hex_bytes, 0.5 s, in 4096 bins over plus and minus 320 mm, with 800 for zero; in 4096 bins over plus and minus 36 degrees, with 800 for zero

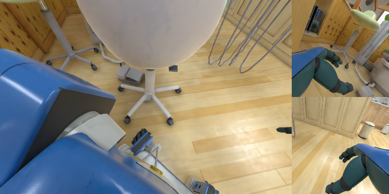R 455 342 124, 0 91 41, 100 0 1, 80, tips 15 -1 124, 21 94 125, 4 95 125. L -320 497 374, 36 28 89, 93 0 -37, 62, tips 15 -9 125, 21 -85 125, 4 -86 125. Base. Head 41 54. Camera 786, 0 81 58, 100 0 0

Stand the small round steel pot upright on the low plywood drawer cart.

8008008008008008002B08008008008008008008008008007E97989D754D77D8D75B3800800800800800800800800800800800800800800
